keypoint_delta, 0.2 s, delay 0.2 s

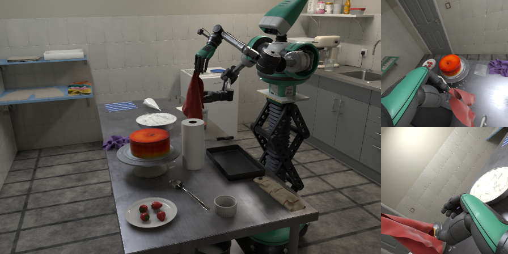R 46 489 1864, -48 -3 -88, -88 0 48, 38, tips 15 20 124, 21 73 125, 4 74 125, -13 74 122, -27 75 109. L 35 309 1727, -22 97 14, 54 0 84, 0, tips 15 -42 125, 22 -51 126, 3 -49 126, -13 -47 121, -27 -49 109. Base. Camera 1594, 0 34 94, 100 1 0

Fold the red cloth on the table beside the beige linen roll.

R528511477464499513480499521t500503500i500499500m500498500r500500500l500500500 L500500500503500504498500496t502482493i498513494m501505497r500500500l500500500 B500500500
